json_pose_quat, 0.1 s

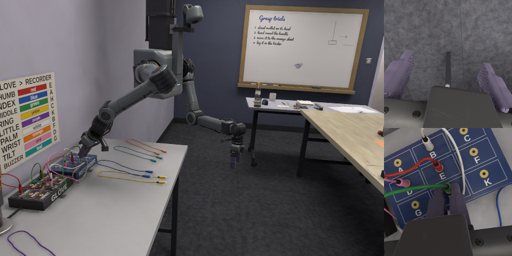R -109 -549 886, -57 -2 -82, -4 100 0, 10. L 489 49 746, 0 0 -100, 0 -100 0, 94. Base. Camera 880 -1548 1436, -38 88 -29, 91 41 5
{"right": {"position": [-0.109, -0.549, 0.886], "rotation": [0.299, 0.020, -0.954, 0.007], "gripper": 0.010}, "left": {"position": [0.489, 0.049, 0.746], "rotation": [0.000, -1.000, 0.000, 0.000], "gripper": 0.094}, "base": [0.000, 0.000, 0.000]}

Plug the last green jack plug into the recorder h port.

{"right": {"position": [-0.109, -0.550, 0.882], "gripper": 0.000}}
